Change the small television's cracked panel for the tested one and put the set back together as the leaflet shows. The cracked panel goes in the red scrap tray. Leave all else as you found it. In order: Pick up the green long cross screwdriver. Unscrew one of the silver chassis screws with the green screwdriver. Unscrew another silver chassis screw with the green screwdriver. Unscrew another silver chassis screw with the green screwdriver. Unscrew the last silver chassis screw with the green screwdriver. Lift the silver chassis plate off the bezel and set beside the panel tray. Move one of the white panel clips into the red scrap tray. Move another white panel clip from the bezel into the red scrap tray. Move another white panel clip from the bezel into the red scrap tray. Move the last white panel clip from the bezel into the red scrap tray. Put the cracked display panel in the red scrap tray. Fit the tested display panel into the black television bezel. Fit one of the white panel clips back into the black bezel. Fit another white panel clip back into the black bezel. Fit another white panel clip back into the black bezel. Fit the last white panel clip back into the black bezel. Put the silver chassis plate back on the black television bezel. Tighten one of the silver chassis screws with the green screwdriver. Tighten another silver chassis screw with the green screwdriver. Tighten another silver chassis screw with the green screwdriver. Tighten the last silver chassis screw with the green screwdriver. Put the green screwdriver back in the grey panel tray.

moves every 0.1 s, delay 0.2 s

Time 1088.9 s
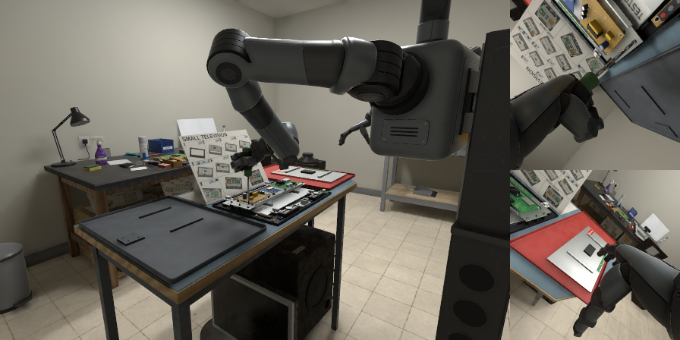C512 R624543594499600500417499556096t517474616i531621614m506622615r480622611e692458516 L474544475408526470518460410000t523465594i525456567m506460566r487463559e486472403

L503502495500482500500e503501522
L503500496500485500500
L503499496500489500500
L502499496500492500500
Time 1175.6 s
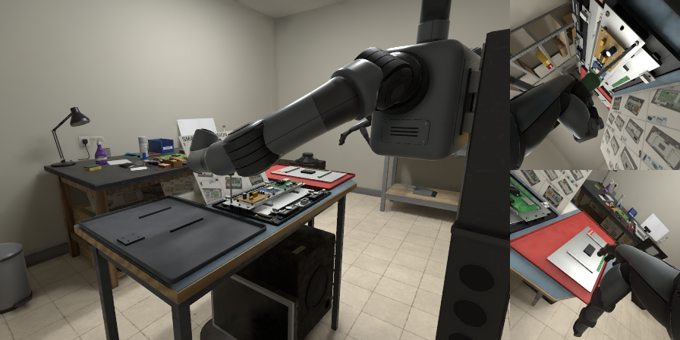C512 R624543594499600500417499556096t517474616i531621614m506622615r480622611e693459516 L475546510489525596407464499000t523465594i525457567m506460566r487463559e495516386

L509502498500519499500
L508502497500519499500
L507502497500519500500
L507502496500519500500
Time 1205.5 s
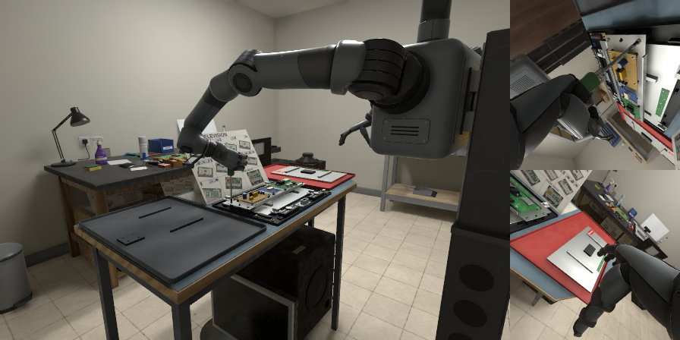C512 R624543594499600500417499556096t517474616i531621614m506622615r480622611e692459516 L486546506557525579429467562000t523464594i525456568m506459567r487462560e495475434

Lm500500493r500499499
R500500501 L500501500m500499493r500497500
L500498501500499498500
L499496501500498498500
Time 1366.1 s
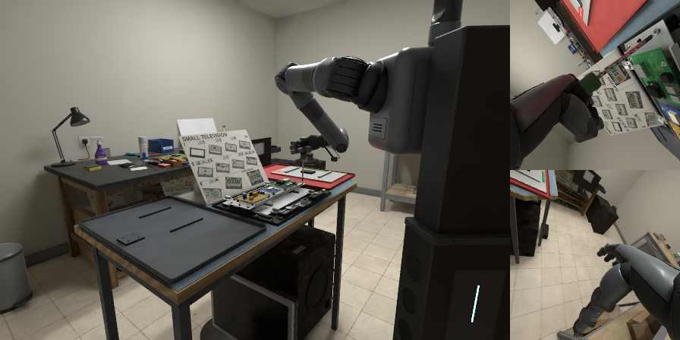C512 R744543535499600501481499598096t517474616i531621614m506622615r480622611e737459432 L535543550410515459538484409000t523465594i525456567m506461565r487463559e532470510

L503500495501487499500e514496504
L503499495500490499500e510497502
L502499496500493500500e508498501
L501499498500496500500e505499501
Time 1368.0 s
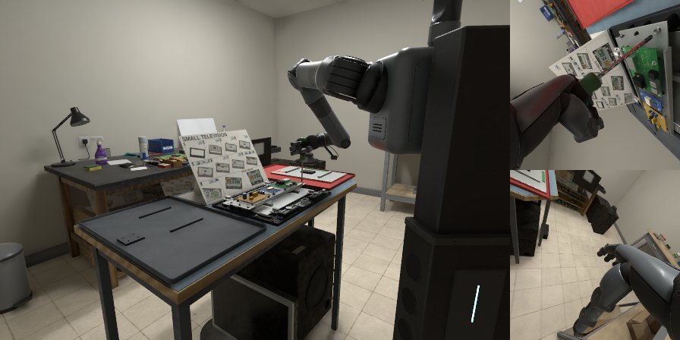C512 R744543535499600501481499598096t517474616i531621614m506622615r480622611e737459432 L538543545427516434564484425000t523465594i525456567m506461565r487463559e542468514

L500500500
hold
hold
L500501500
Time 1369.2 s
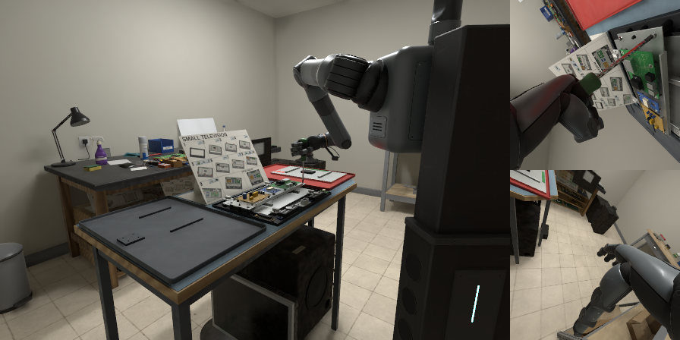C512 R744543536499600501481499598096t517474616i531621614m506622615r480622611e737458432 L538545545427517434564484425000t523465594i525456567m506461565r487463559e547465514

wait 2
L499502500500501500500
L499503500
L499503501500503499500
L498503502500505500500
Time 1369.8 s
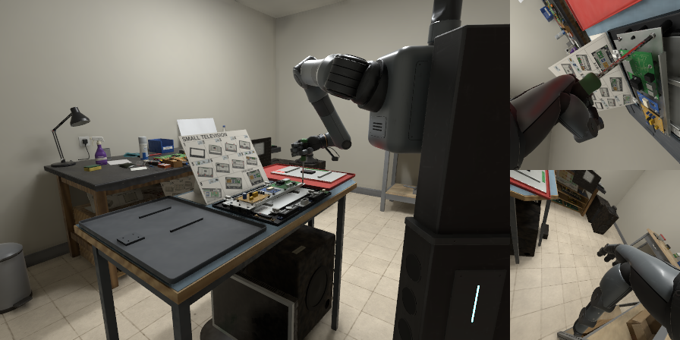C512 R744543535499600501481499598096t517474616i531621614m506622615r480622611e737458432 L538545545427517434564484425000t523464594i525456567m506461565r487463559e547465514

L497503504500507500500
L497503505499509500500
L498502505499510501500m500499499r500499501
L498502505499512501500m500498499r500498502
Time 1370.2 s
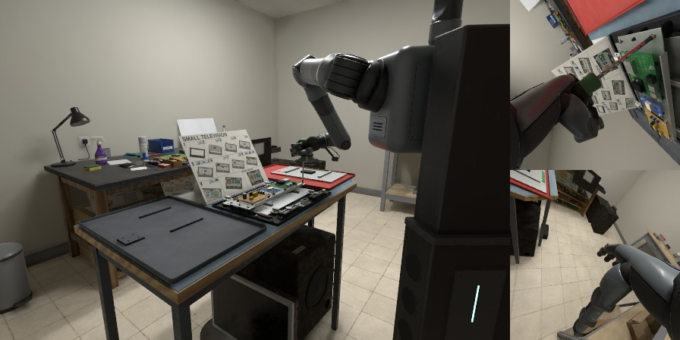C512 R744543535499600501481499598096t517474616i531621614m506622615r480622611e737458432 L537545546422518440558484420000t523464594i525457567m506461565r487464559e546464514

L498502506500515501500m500497498r500497502
L497503507500518501500m500497497r500496502
L497503508500519500500m500498496r500496502
L498503508499519500500m500499494r500496501e500490497
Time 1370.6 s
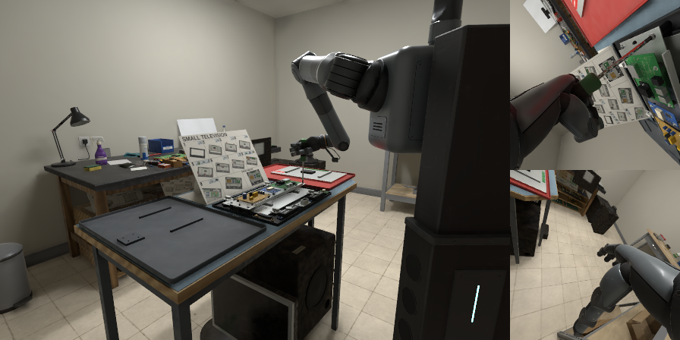C512 R744543535499600501481499598096t517474616i531621614m506622615r480622611e737458432 L536545549413518455543484411000t523464594i525456568m506459567r487463559e545461513

L499503509499519501500e497493497
L500503510499519501500e486500496
L500504510499519500500e476505494
L500504509500519500500m500501497r500501499e473507492
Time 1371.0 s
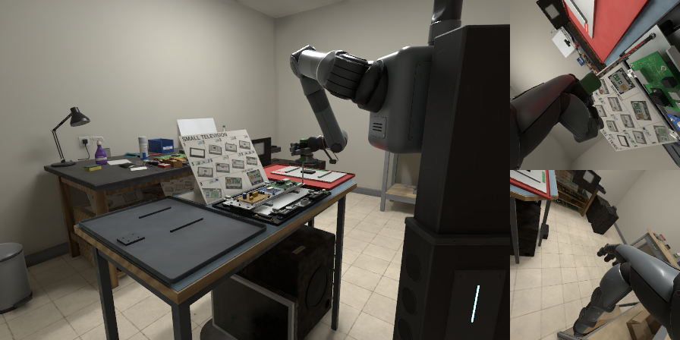C512 R744543535499600501481499598096t517474616i531621614m506622615r480622611e737458432 L534545554403517481517485403000t523464594i525456568m506459567r487462560e543457511

L500504508500520500500m500502495r500502498e472508491
L501503507499520501500m500502494r500503498e471508490
L502503508500519501500m500502493r500502498e472509489
L502503508500519501500m500500493r500500498e473509487
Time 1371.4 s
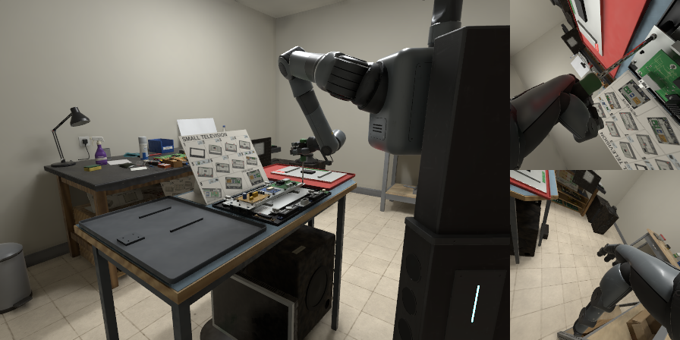C512 R744543535499600501481499598096t517474616i531621614m506622615r480622611e737459432 L534545559402518509488484402000t523464594i525456567m506460566r487463559e531459508

L502503508500520501500m500499493r500498499e473510485
L503503508501519501500e473510484
L503503508501519501500e474511482
L504503508500520501500e474510480
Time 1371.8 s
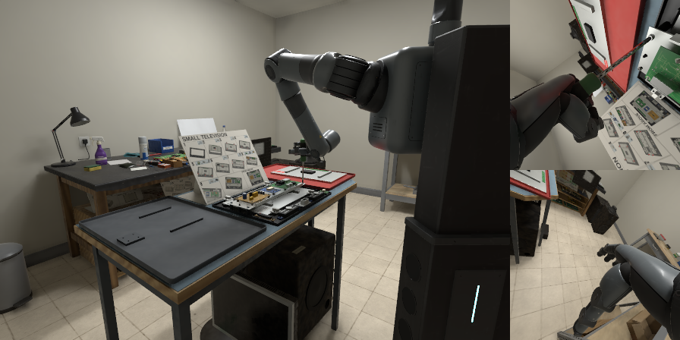C512 R744543535499600501481499598096t517474616i531621614m506622615r480622611e737458432 L535545563409518536461484409000t523465594i525457567m506461565r487464559e519462502

L505503506500520501500e475510479
L505503506501519501500e477510478
L506503505501519500500e479510477
L506503504500518501500e482510479
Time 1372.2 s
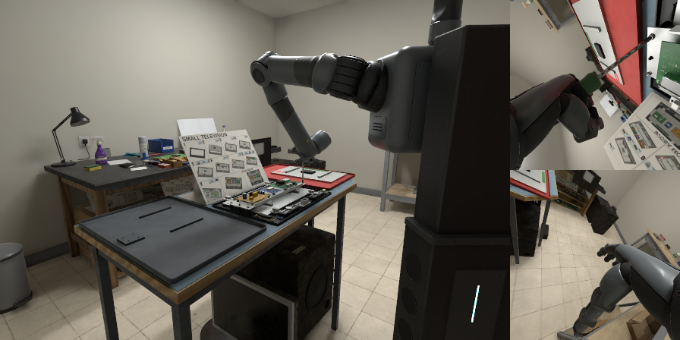C512 R744543535499600501481499598096t517474616i531621614m506622615r480622611e737458432 L538545568422518561437484424000t523465594i525457567m506461565r487464559e507465493

L503504503500512501500e489506488
L501504501
hold
hold
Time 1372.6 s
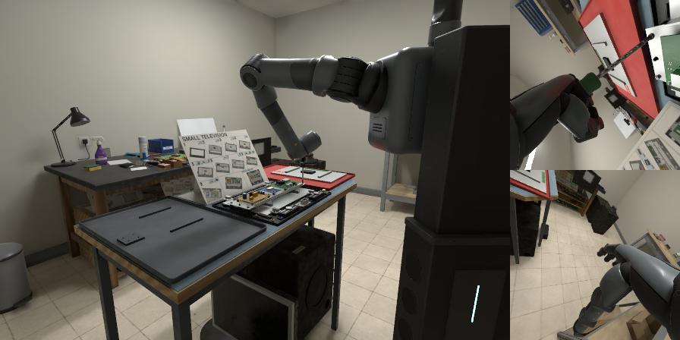C512 R744543535499600501481499598096t517474616i531621614m506622615r480622611e737458432 L541545571438517577421484440000t523465594i525456567m506461565r487464559e500468485

L502503501501506501500e496504495
L505503503501512500500e492506489
L506503504500516500500e490508485
L507504504500518500500e491505486
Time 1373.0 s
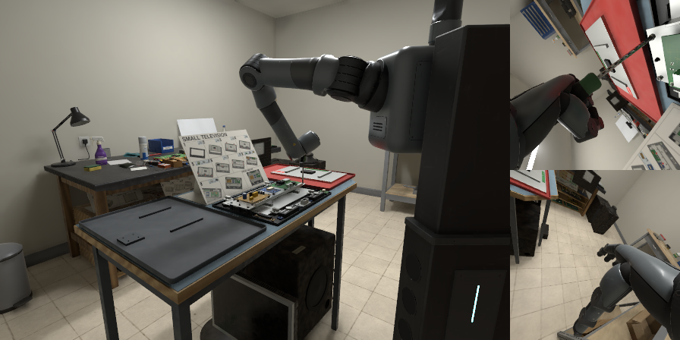C512 R744543535499600501481499598096t517474616i531621614m506622615r480622611e737458432 L542545571442517580419484444000t523465594i525457567m506461565r487464559e499469484

L508504503501519500500
L509504502501519500500
L509504502500519501500
L508504501500519501500
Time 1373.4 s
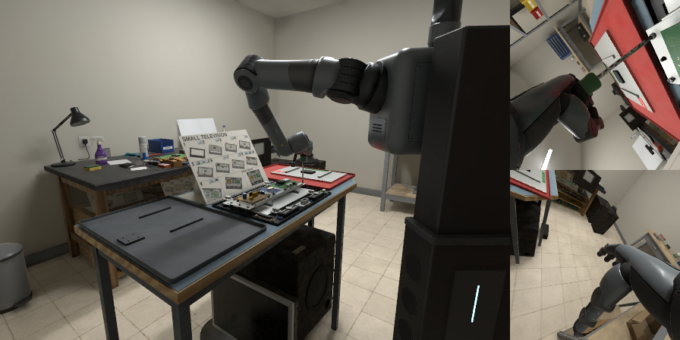C512 R744543535499600501481499598096t517474616i531621614m506622615r480622611e737459432 L546545573464517592407485466000t523464594i525457567m506461565r487464559e496470478

L508504500500519500500
L508504499500519500500e507491510
L509503499500519500500
L509503499500520500500
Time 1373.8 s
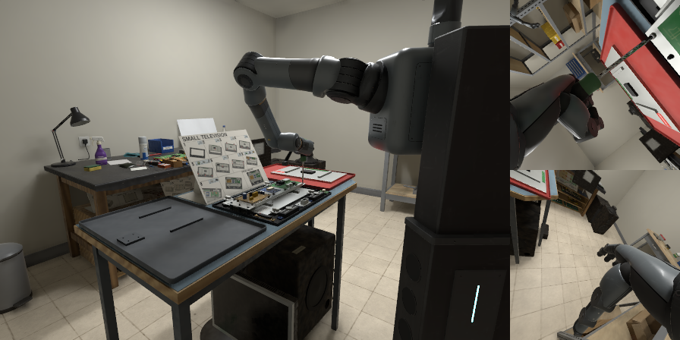C512 R744543535499600501481499598096t517474616i531621614m506622615r480622611e737459432 L551545574490517598401484493000t523464594i525456567m506461565r487464559e496468477

L509503498500520500500e507498510
L508503497500519500500
L508503496500518500500
L508503496500519500500
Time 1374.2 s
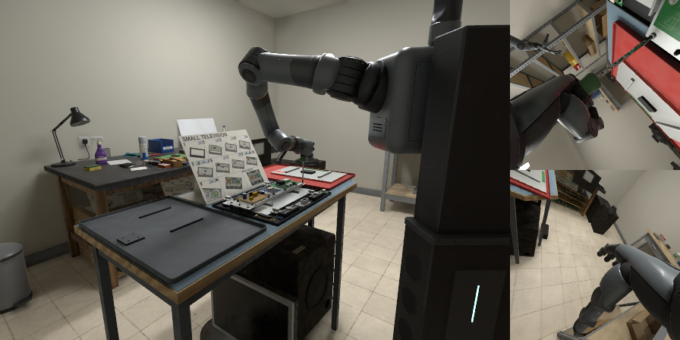C512 R744543535499600501481499598096t517474616i531621614m506622615r480622611e737459432 L556545574519517597404484522000t523464594i525456567m506461565r487464559e499464482

L508502496500519500500
L508502495500519500500
L507501494501519499500
L506501493500519499500
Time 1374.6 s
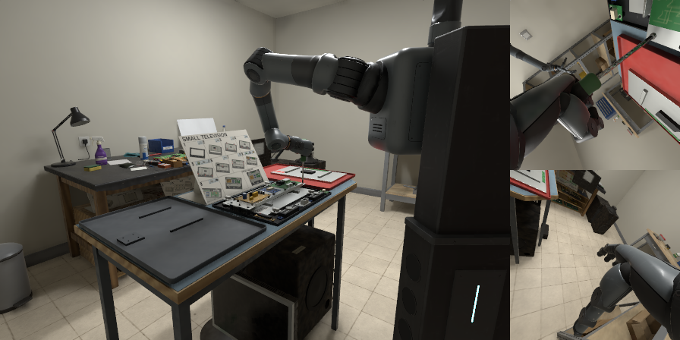C512 R744543535499600501481499598096t517474616i531621614m506622615r480622611e737459432 L561545572545517588414484548000t523464594i525456567m506461565r487464559e504463488

L506501493500519500500
L506501493500519500500
L505501493500516500500
L503501494500513500500
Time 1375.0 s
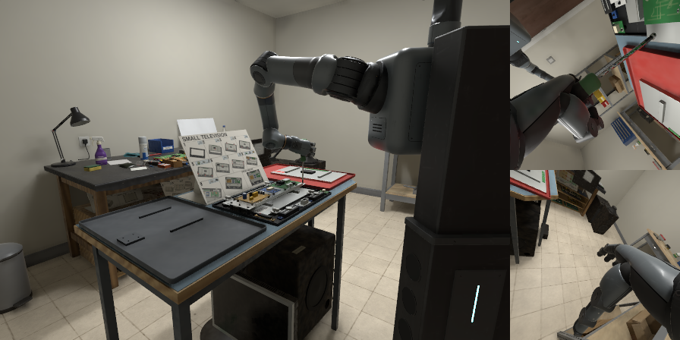C512 R744543535499600501481499598096t517474616i531621614m506622615r480622611e737459432 L565545569568517571431484570000t523464594i525456567m506461565r487464559e509465495

L501501496500508499500e509503508
hold
hold
L500502500500500500500
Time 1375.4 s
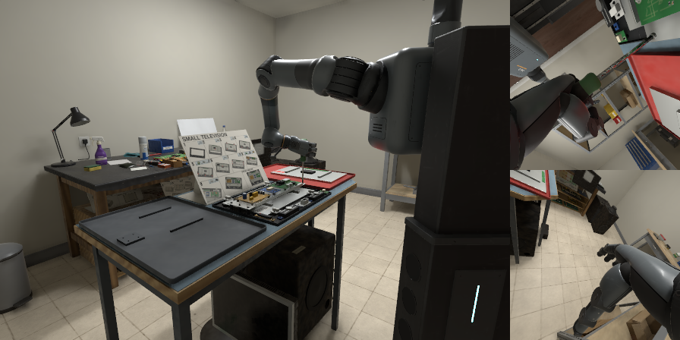C512 R744543535499600501481499598096t517474616i531621614m506622615r480622611e737459432 L567545566581517557445484582000t523464594i525456567m506461565r487464559e514467499

L500501500
L500499501500499500500
L499497502500498500500
L499495502500497500500
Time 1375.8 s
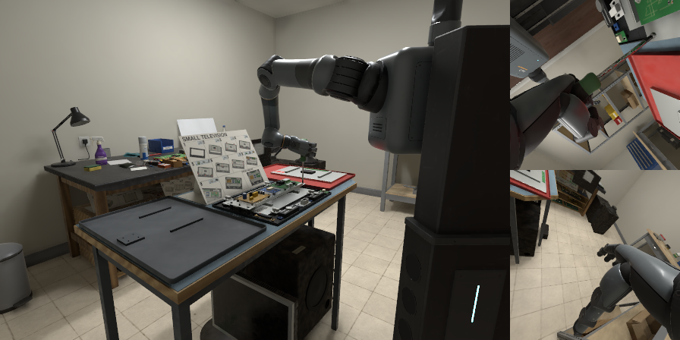C512 R744543535499600501481499598096t517474616i531621614m506622615r480622611e737458432 L567545566581517556446484583000t523464594i525456567m506461565r487464559e514467500

L499494501500496500500
L498495502500491500500
L496497505500485500500
L494498506500482500500
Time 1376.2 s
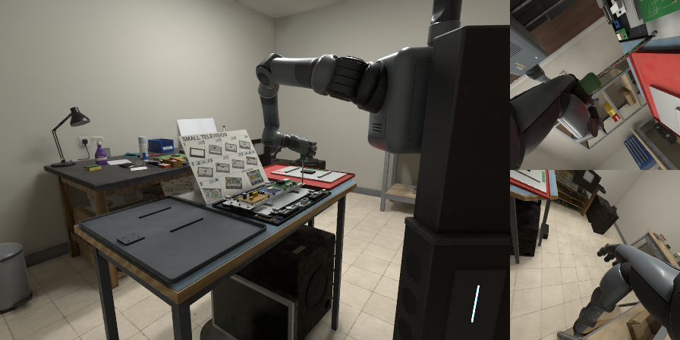C512 R744543536499600501481499598096t517474616i531621614m506622615r480622611e737458432 L566544567578517560442484580000t523464594i525456567m506461565r487464559e513465498

L494499507500482500500
L494500506500482500500
L493501505499482500500
L492500504499482500500
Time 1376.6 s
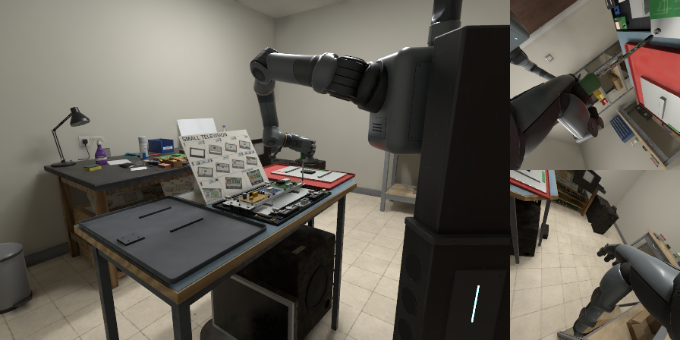C512 R744543535499600501481499598096t517474616i531621614m506622615r480622611e737458432 L564543570561517577424484563000t523464594i525456567m506461565r487464559e508462492

L492500504500481500500e484503480
L492499504500481500500m500498500r500499500e484506480
L491499503500482500500m500497499r500497500
L492499503500482500500m500496499r500496500
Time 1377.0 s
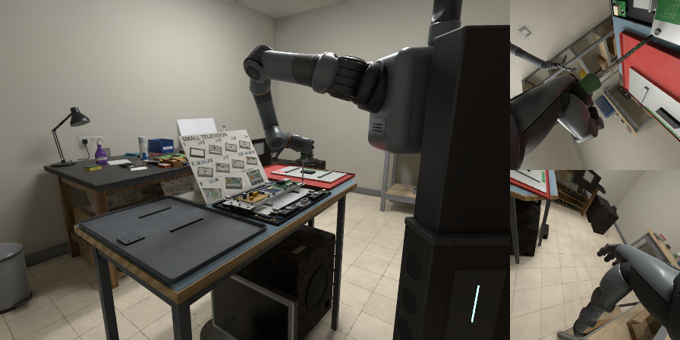C512 R744543536499600501481499598096t517474616i531621614m506622615r480622611e737459432 L559543573537517591410484540000t523464594i525456567m506461565r487464559e502462485

L492500502500482500500m500497497
L492500501500482500500m500498496r500496499
L492500501500482500500m500499494r500497498
L492499500500482500500
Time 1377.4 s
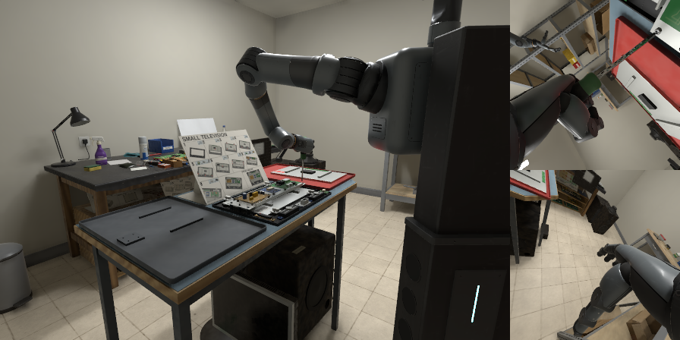C512 R744543535499600501481499598096t517474616i531621614m506622615r480622611e737459432 L555543575510517598402484513000t523464594i525456568m506459567r487462560e497465479

L492499499501482500500
L491499498501482500500m500502497r500502498
L490500498500481500500m500502496r500502497
L491500498500481500500m500502495r500503496
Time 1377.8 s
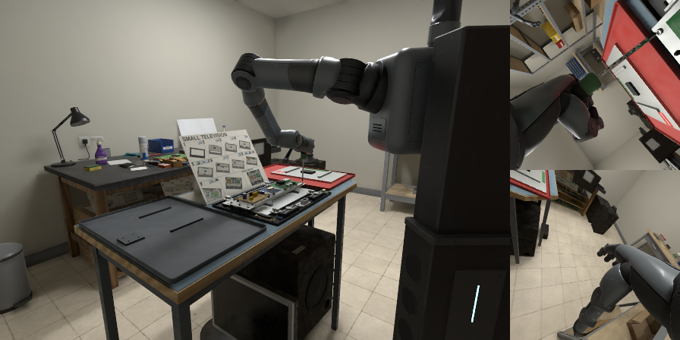C512 R744543535499600501481499598096t517474616i531621614m506622615r480622611e737459432 L550543575484517597402484486000t523464594i525456567m506459566r487461560e494470474

L492501497501481500500m500501494r500501496e504503510
L492500497501481500500m500500493r500499497
L492498497501482501500m500499493r500497498
L495499497500489501500
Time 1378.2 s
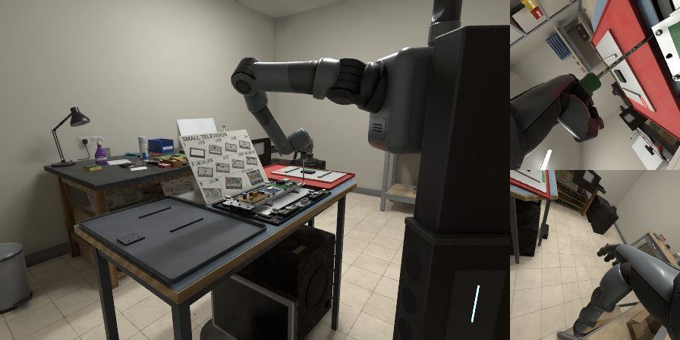C512 R744543535499600501481499598096t517474616i531621614m506622615r480622611e737458432 L545543573457518589410484460000t523464594i525457567m506461566r487465559e494472475

hold
Lm500499499r500498500
Lm500497499r500497501
Lm500496499r500496501
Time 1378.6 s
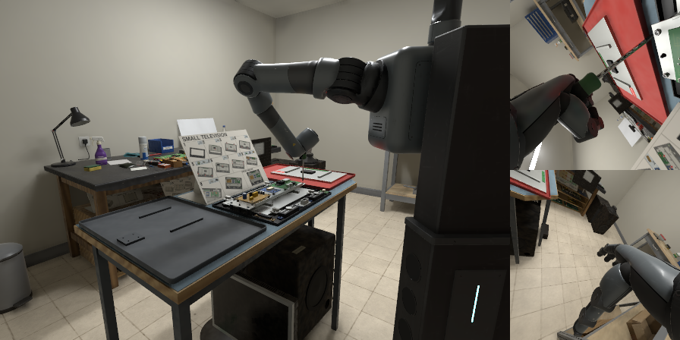C512 R744543536499600501481499598096t517474616i531621614m506622615r480622611e737458432 L542543572443517580418484445000t523465594i525457567m506461565r487464559e495474478

Lm500497497r500495500
Lm500498495
L501499500m500499493r500497498
hold
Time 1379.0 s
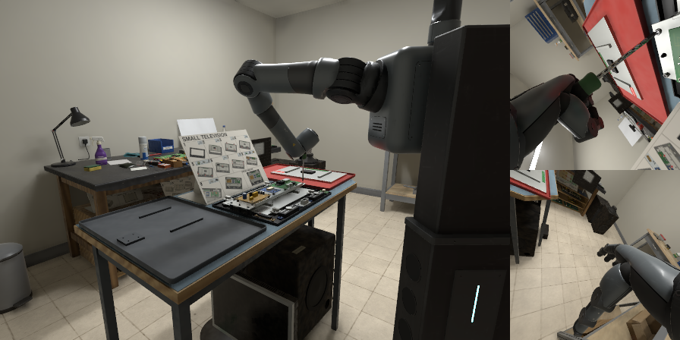C512 R744543536499600501481499598096t517474616i531621614m506622615r480622611e737458432 L542543572443517580418484445000t523464594i525456568m506458567r487462561e495474478

hold
L500500500m500502497r500502498
Lm500503496r500503497
L498500498500495500500m500503495r500503496
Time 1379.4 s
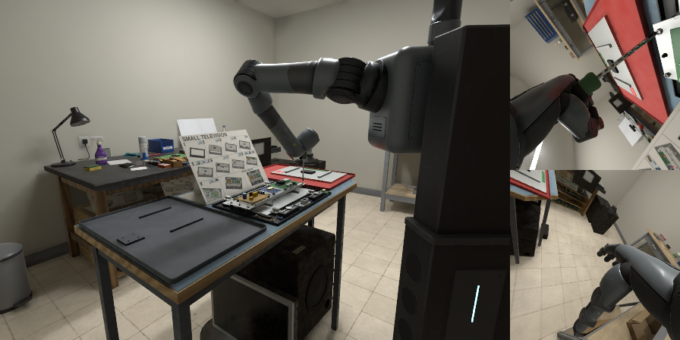C512 R744543535499600501481499598096t517474616i531621614m506622615r480622611e737458432 L542543572443517580418484445000t523464594i525456567m506459566r487461560e495474478

L496501496500488500500m500502494r500501496
L495501494500483499500m500500494r500499497
L494501494500482500500m500499494r500497498
L493500494500481500500e511508516
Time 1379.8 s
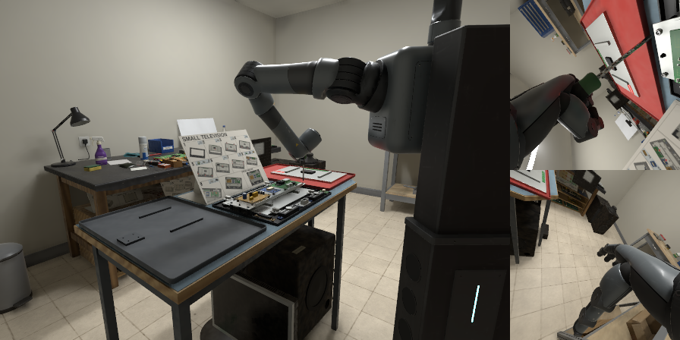C512 R744543535499600501481499598096t517474616i531621614m506622615r480622611e737458432 L541543571437517575423484439000t523465594i525457567m506461565r487465559e496475480

L494500493500481500500e512506517
Re500502499 L495499492500481500500
L496499492499481500500m500498499r500497500
L496498493500481500500m500496499r500496501
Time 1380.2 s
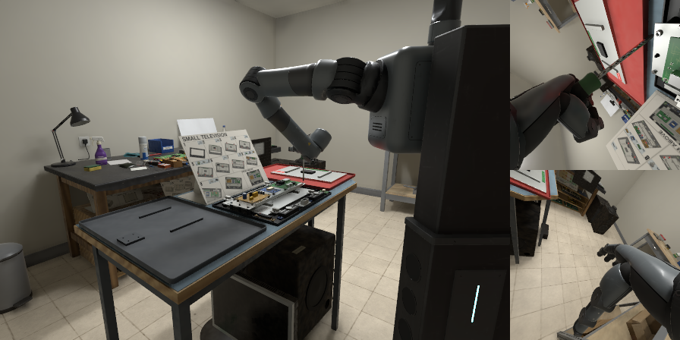C512 R744543535499600501481499598096t517474616i531621614m506622615r480622611e737459432 L538543568419517555442485420000t523465594i525457567m506461565r487464559e500478486

L496499492500481500500m500496499r500495501
L497498492500481500500m500497498
L498499492500481500500m500498495r500496499
L499500492500481500500m500500493r500498497
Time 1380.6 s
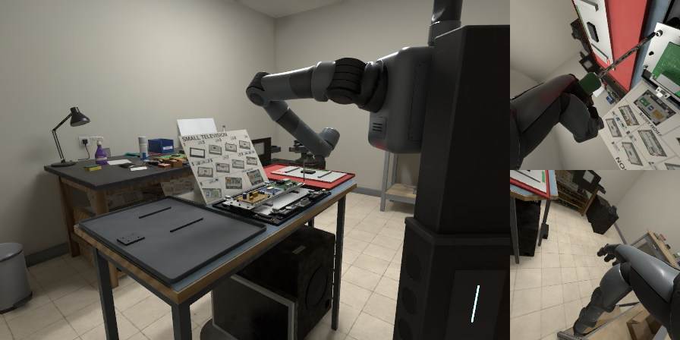C512 R744543535499600501481499598096t517474616i531621614m506622615r480622611e737458432 L535543563406517531467484407000t523464594i525456568m506459567r487462561e505481493

L499501492500481500500
L500501491500481500500m500502497r500502498e515510512
L501501491499482500500m500503496r500503497e523484520
Re500499500 L501499491500482500500m500503494r500502496e533461526
